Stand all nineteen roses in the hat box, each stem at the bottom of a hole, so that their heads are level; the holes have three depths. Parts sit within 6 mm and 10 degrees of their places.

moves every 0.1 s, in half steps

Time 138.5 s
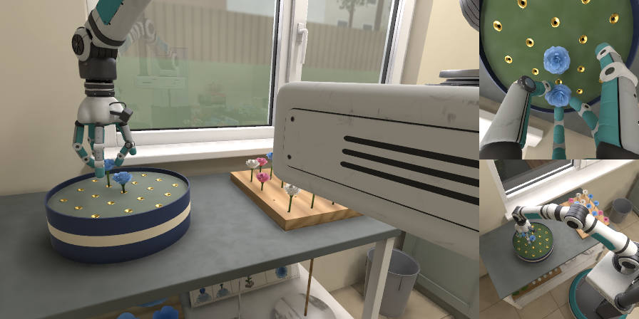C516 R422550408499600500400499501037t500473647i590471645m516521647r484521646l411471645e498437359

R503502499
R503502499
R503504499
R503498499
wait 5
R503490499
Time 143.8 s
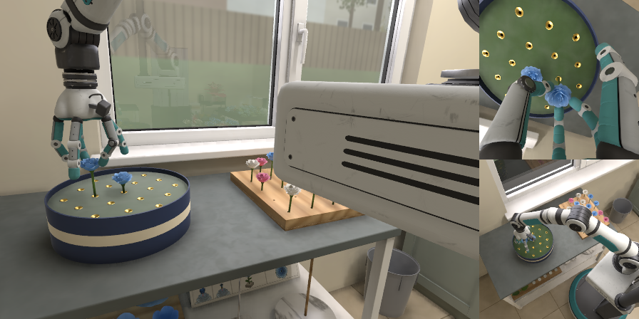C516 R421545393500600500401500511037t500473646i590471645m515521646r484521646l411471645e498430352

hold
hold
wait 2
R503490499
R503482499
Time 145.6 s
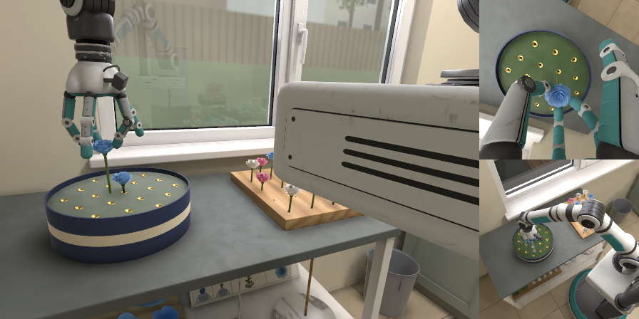C516 R433534385500600500401500511038t500473647i595469642m515522647r484521646l405469642e508414345

R507504497
hold
hold
R503498499
R504502498497500501500
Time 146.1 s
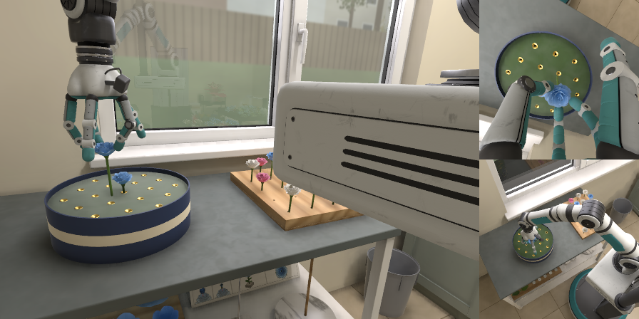C516 R434534384500600500401500511038t500473647i597468641m515522647r484521646l404468642e508414345

R504508498494500501500
R503510499494500501500
R503508499
R503508499m498495498r502497499
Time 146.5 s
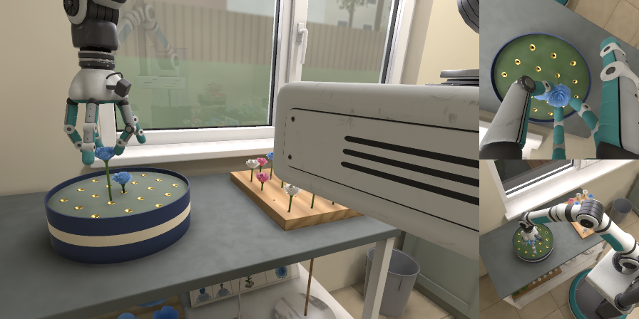C516 R434537384500600497401500511038t500473647i597468641m515522647r484521646l404468642e508415347

R503508499
R503508499
R502508501
R503510499
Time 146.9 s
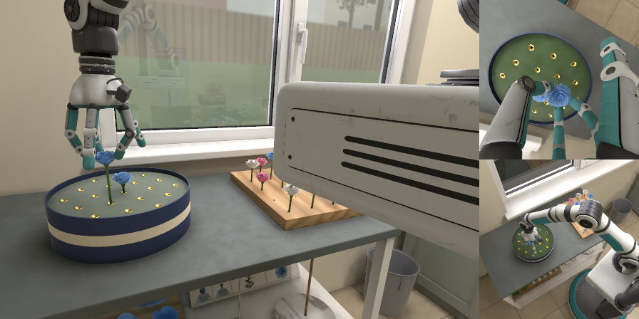C516 R434539384500600497401500511038t500473647i597468641m516522647r484521646l404468642e507416347

R503510499
R503510499
R503510499
R503508499
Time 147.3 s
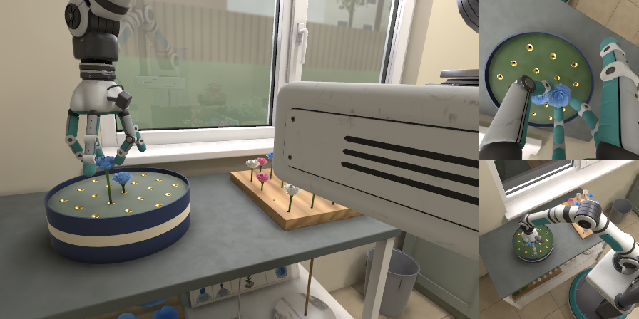C516 R433542384500600497401500511038t500473647i597468641m516522647r484521646l404468642e506417348

R503508499
R503508499
R503510499
R503508499
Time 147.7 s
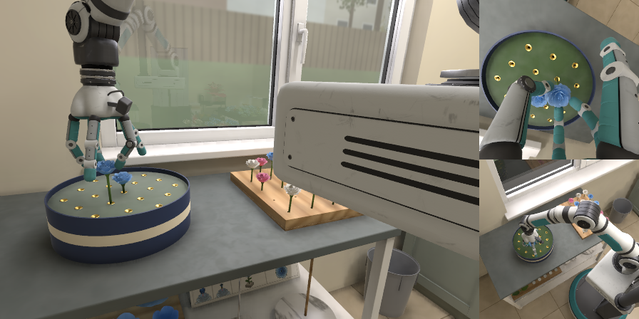C516 R433544384500600497401500511038t500473647i597468641m516522647r484521646l404468642e505418348

R503504499
R503500499
R503500499
R502502501
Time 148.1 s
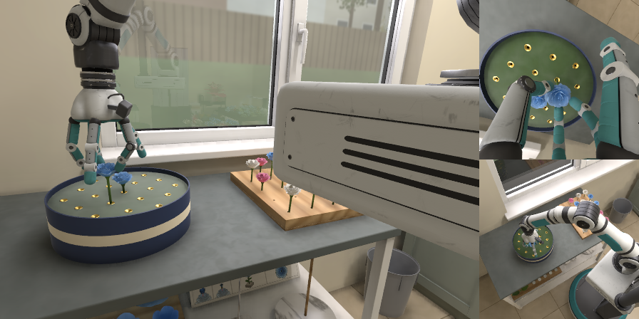C516 R433545384500600497401500511037t500473647i597468641m516522647r484521646l404468642e505419348

R503504502
R504502500
R503502499
R503504499m497494497r502498499
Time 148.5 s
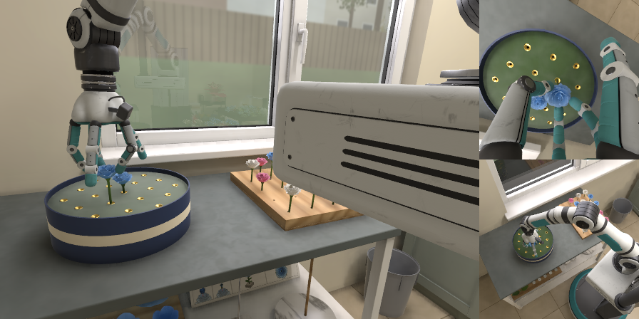C516 R433546384500600497401500511038t500473647i597468641m516522647r484521646l404468642e504420348

R503508499
R503510499
R503510499
R503508499
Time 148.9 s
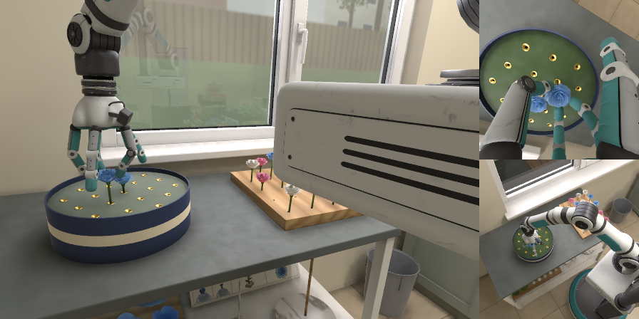C516 R433549384500600497401500511037t500473647i597468641m515521647r484522646l404468642e503421349

R503506499
Rt500506498i499501500l501501500
R503502499
R503502499i498501501l502501501
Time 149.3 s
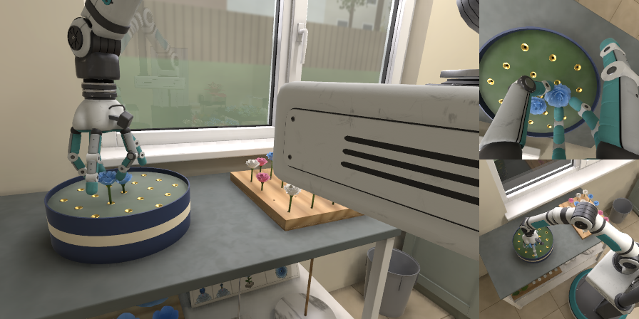C516 R433550384500600497401500511037t500473647i595469642m515521647r484522646l405469642e503422349

R503504499t500507497r502497499
R503504499i498500501
R503504499l502500501
R503498499i497501501m496493497r503497499l502501501
Ri497501502l503501502
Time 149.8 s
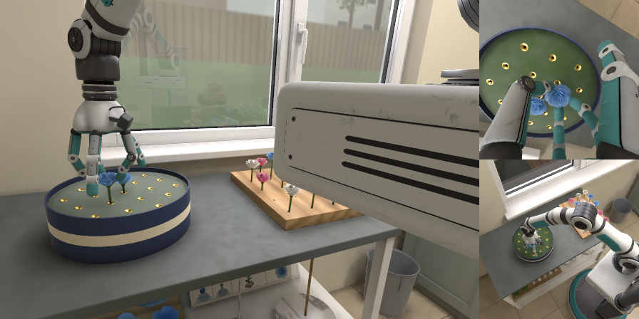C516 R433550384500600497401500511037t500473646i592470643m515521647r484522646l407470643e503422349

Rl503501502
Ri498501501
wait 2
R506490499
R506480499
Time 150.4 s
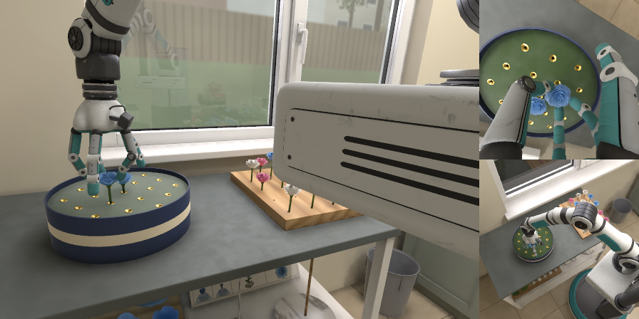C516 R434550384500600497401500511037t500473646i590471645m515521647r484522646l410471645e503421349

R503470499
R503464499
R503458499
R503454499498502499500
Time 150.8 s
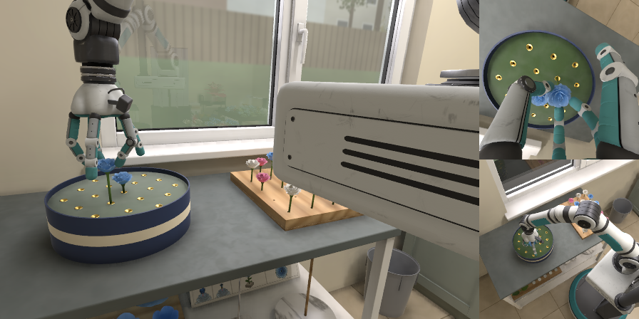C516 R434542384500600497401500512037t500473646i590471645m516521647r484522646l410471645e506418348

R503454499498510499500
R502454501500516500500
R502454501500516500500
R504454500500516500500
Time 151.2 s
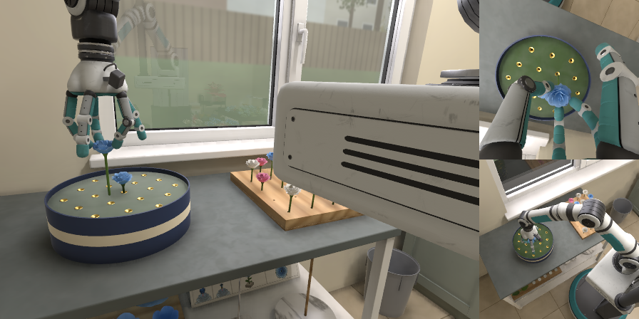C516 R433532384500600496403500522037t500473646i590471645m516521647r484522646l410471645e509414346

R513464506500518500500
R524474510500518500500
R535488515500516500500
R540500518500516500500
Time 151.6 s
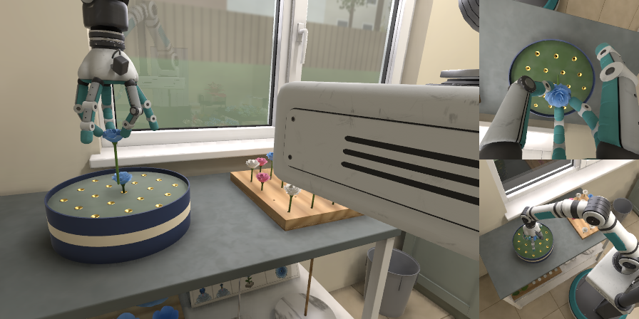C516 R439528387499600497406500535037t500473646i590471644m516521647r484522646l410471645e513410346

R542506519500516500500
R540508518500516500500
R532514513500516500500
R522520509500516500500
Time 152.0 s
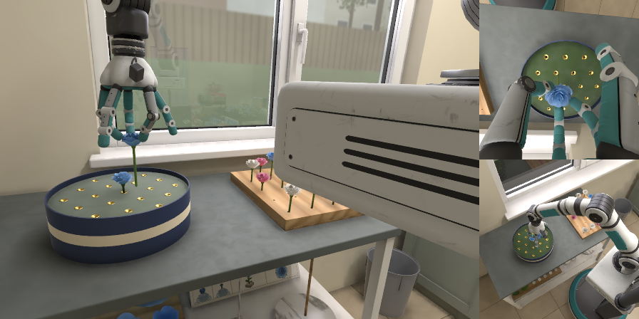C516 R446531390499600496411500547037t500473646i590471644m516521647r484522646l410471645e516408347

R513520506500512500500
R506516501500506500500
R504508500500504500500
Rt501507497i499500501r502495498l501500500
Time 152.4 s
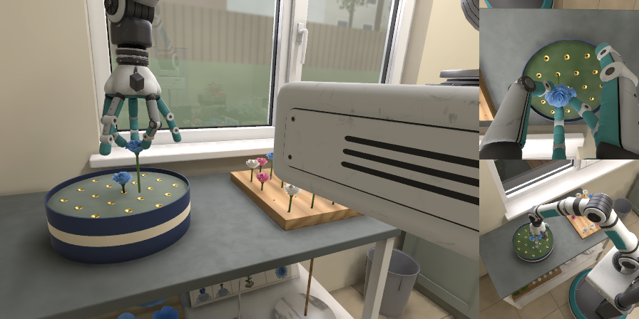C516 R447534391499600496414501551037t500473646i590471645m516521647r484522646l410471645e516409348

R503498499
hold
hold
R503502499502500501500
R503506502
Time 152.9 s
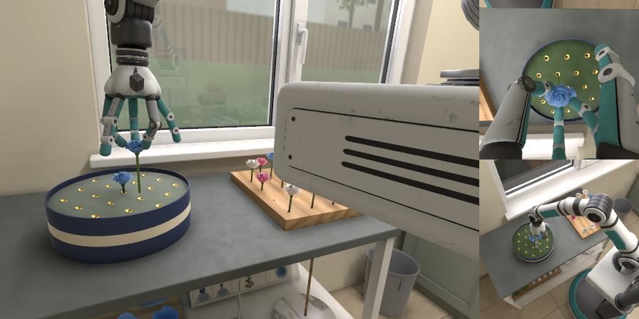C516 R447534391498600497414500551037t500473646i589471645m515521647r484521646l411471645e516409348

R503508502502500501500
R503508502
R503508499
R503510499
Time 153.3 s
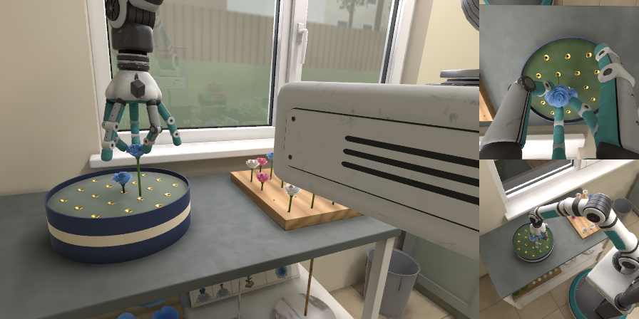C516 R447537391498600498414500551037t500473646i589471645m515521647r484521646l411471645e515410349

R503510499
R503510499
R503510499
R503508499
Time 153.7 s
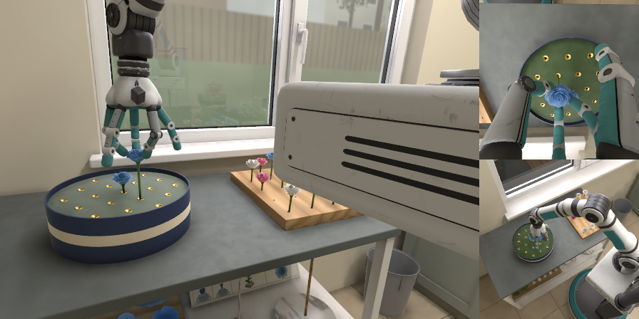C516 R447539391498600498414500551037t500473646i589471645m515521647r484521646l411471645e514411350

R503508499
R503510499
R503510499
R501508498
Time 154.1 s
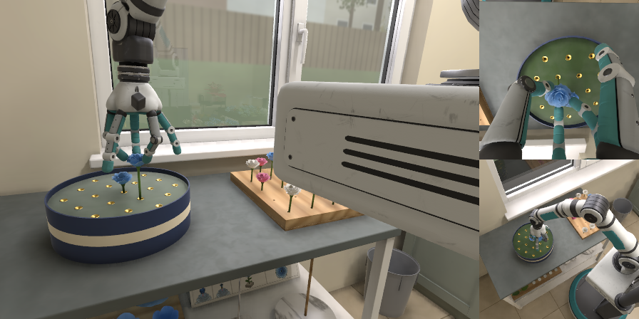C516 R447542391498600498414499551037t500473646i589471645m515521647r484521646l411471645e513412350

R501508498r503496499
R503510499
R502510501
R502506501
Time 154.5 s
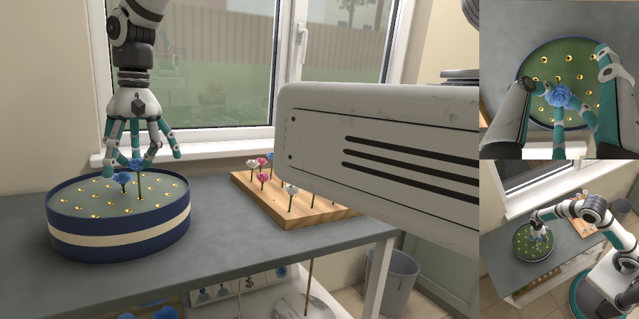C516 R447545391498600498414500551037t500473646i589471645m515521647r484521647l411471645e512414351

R504504500
R504502500
R503502499
R503502499
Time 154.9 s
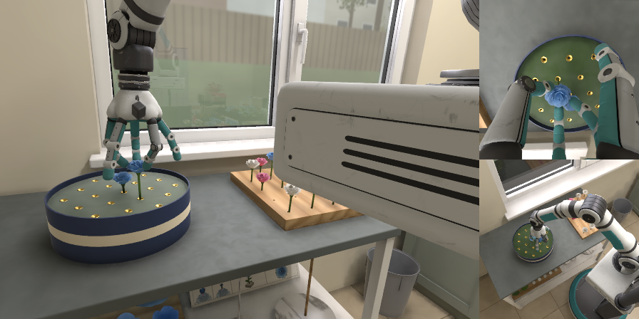C516 R447545391498600498414499551037t500473646i589471645m515521647r484521647l411471645e511414351

R503504499
R503506499
R503498499
hold
hold
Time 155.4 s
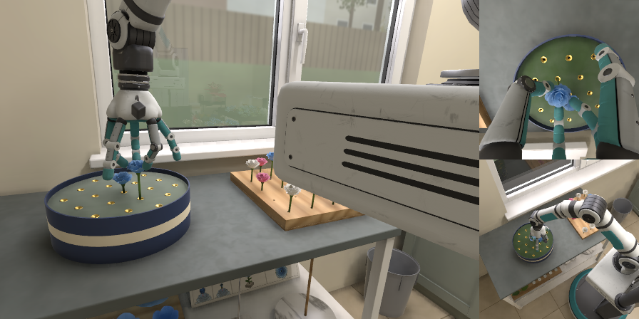C516 R447545391498600498414499551037t500473646i589471645m515521647r484521647l411471645e511414351

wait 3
R504492500
R504482500r504496498
R504472500
R503464499
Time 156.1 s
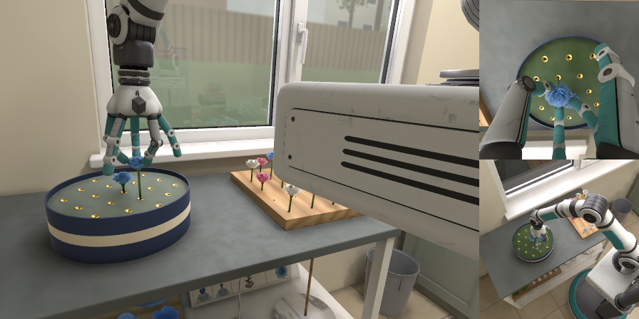C516 R447542392498600498414499551037t500473646i589471645m516521647r484522647l411471645e513412350

R503458499
R501456498500502500500
R503456499500506500500
R503458502500510500500
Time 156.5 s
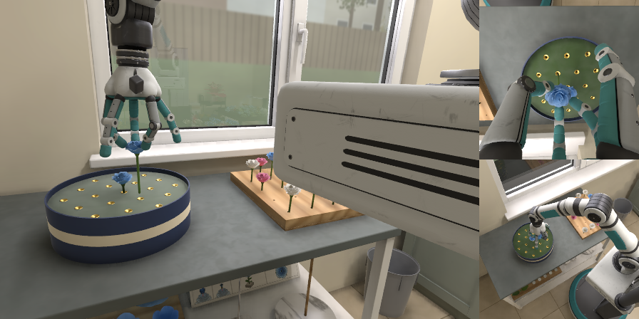C516 R447533391498600498415499553037t500473646i589471645m516521647r485522647l411471645e516409348

R504464512500510500500
R504476524500510500500
R507490535500510500500
R506500539500510500500
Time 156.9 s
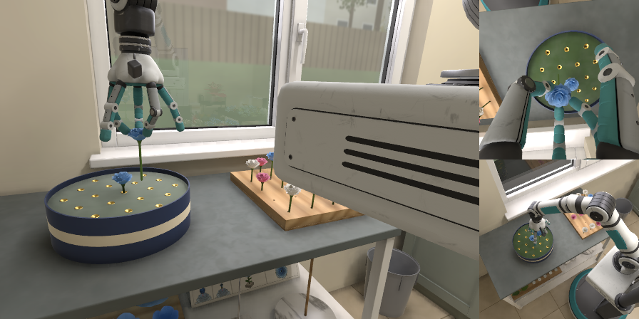C516 R447528396498600498420499559037t500473646i589471645m516521647r485522647l411471645e518408349

R508506540500510500500t501507498m496494497r503495497
R508508540502510501500
R506514532502508501500
R505518522500508500500
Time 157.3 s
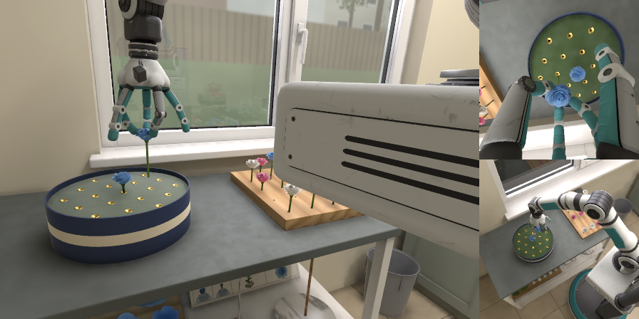C516 R448531405498600499424499565037t500473647i589471645m516521647r484521646l411471645e517411354

R505520510500506500500
R503514502502504501500
R503508499
hold
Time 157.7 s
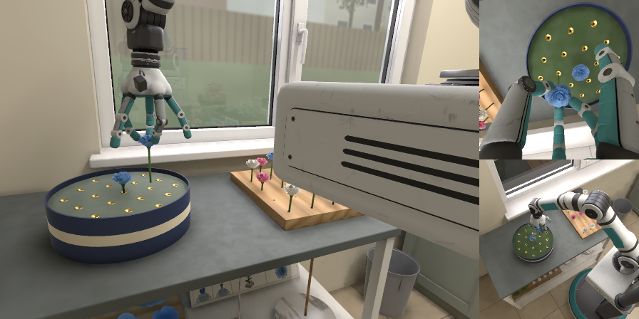C516 R448534406498600499426499568037t500473647i589471645m516521647r484521646l411471645e516413355

hold
hold
R501500498497500501500
R502504497
R501508498497500498500
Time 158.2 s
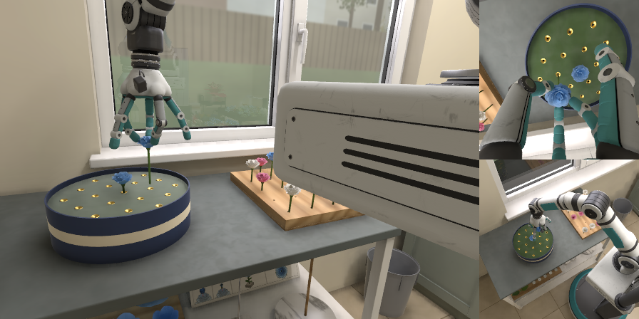C516 R448535406497600498426500568037t500473647i589471645m516521647r484521646l411471645e515413355

R501508498
R503510499
R503510499t501507497r502496498
R503510499
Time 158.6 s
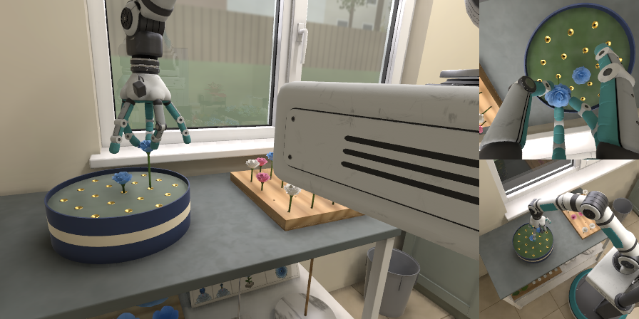C516 R448538406499600497426501568037t500473647i589471645m516521647r484521646l411471645e514415356

R503508499
R503508499
R503510499
R503510499
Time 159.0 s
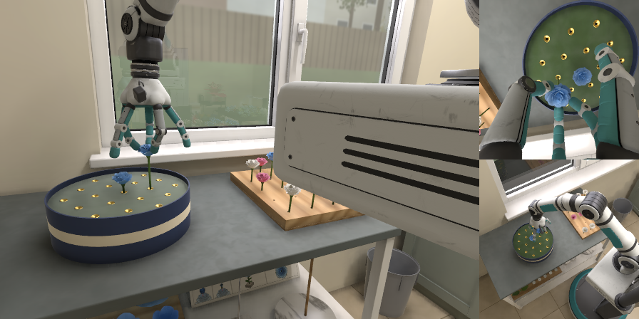C516 R448540406498600497426501568037t500473647i589471645m515521647r484521646l411471645e513416357

R503510499
R503508499
R502508501
R502508501
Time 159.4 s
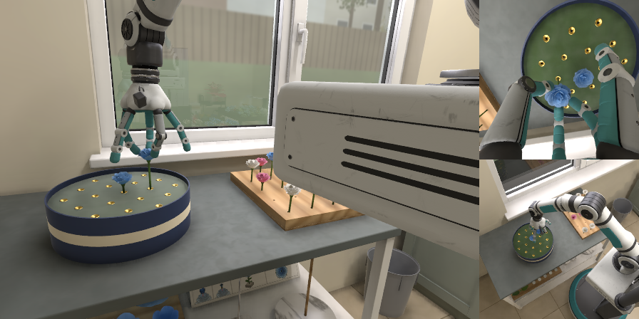C516 R448543406499600497426501568037t500473647i589471645m515521647r484521646l411471645e512417358

R503510499
R503508499
R504506498
hold
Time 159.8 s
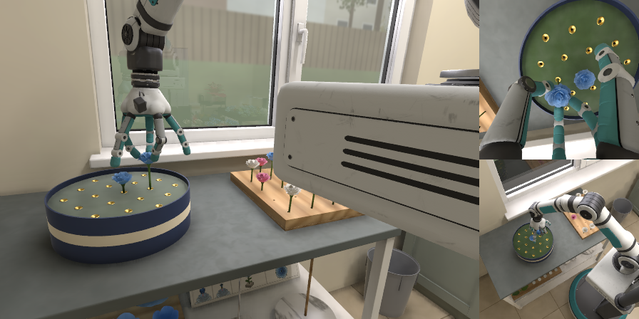C516 R448545406498600497426501568037t500473647i589471645m515521647r484521646l411471645e512418358

R503502499
R503504499t501508497r502496499
R503504499
R503502499
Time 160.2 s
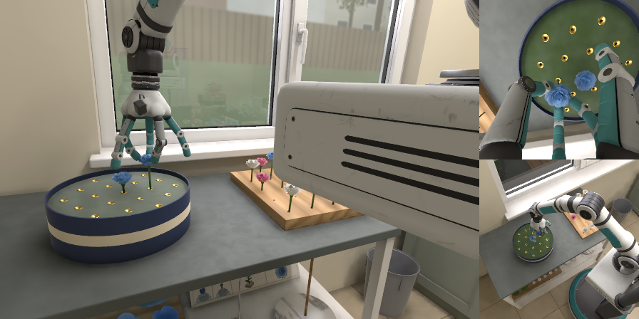C516 R448546406499600497426501568037t500473647i589471645m515521647r484521646l411471645e511419358

hold
R503502499
R503506499
R502508501
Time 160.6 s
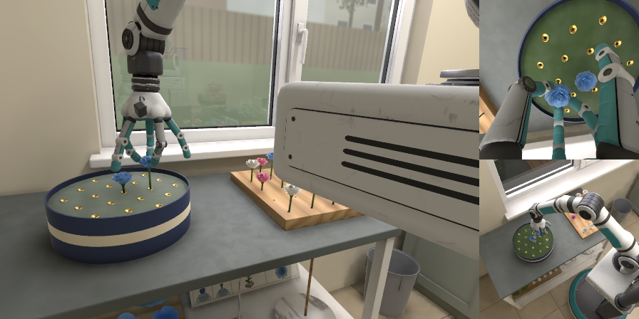C516 R448547406499600497426501568037t500473647i589471645m515521647r484521646l411471645e511420359

R502510501
R503510499
R503508499
R504504498
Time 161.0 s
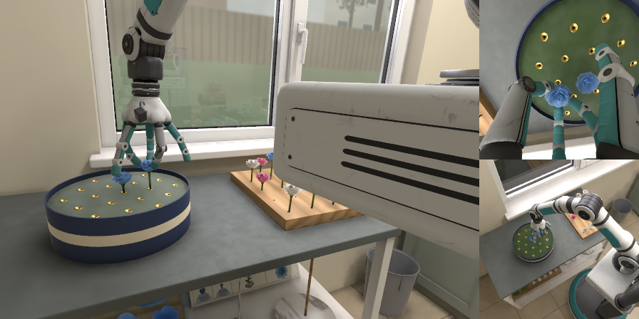C516 R448550406499600497426501568037t500473647i589471645m515522647r484521646l411471645e510421359

R504502498
R503502499
R503504499
R503504499
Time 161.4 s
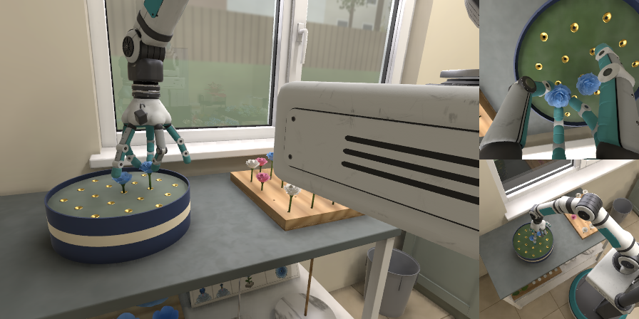C516 R448551406498600497426501568037t500473647i589471645m515522647r484521646l411471645e510421360

R503498499
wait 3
Rr503497498
hold
hold
R503492499
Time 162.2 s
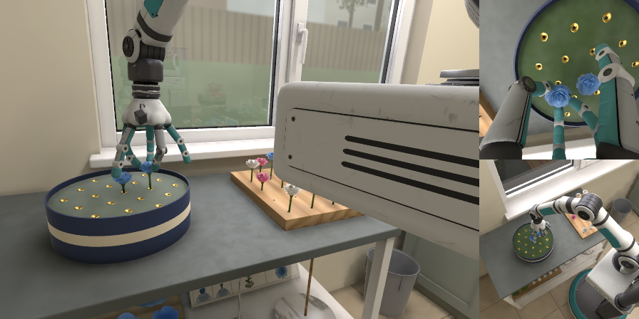C516 R448550406499600497426501568037t500473647i589471645m515522647r484522646l411471645e510421360

R503484499
R503474499
R504468500
R504460500
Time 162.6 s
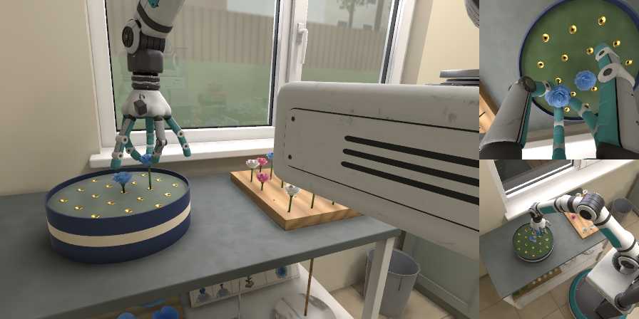C516 R448545406498600497426501568037t500473647i589471645m515522647r484522646l411471645e511419358

R503454499
R503454499
R503456499500502500500
R504456498
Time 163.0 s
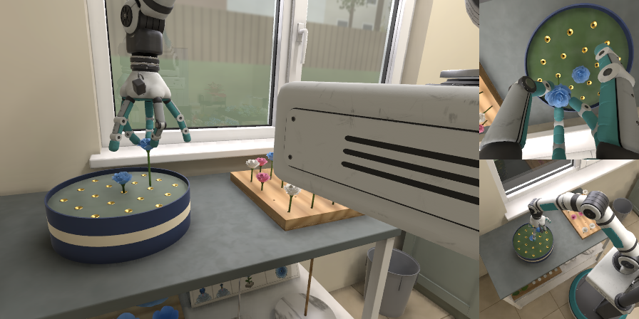C516 R448535406498600497427501568037t500473647i589471645m515522647r484522646l411471645e514414356

R504456498500502500500
R511462493
R520472487500502500500t500508496m497494498r503497499
R529486480500504500500
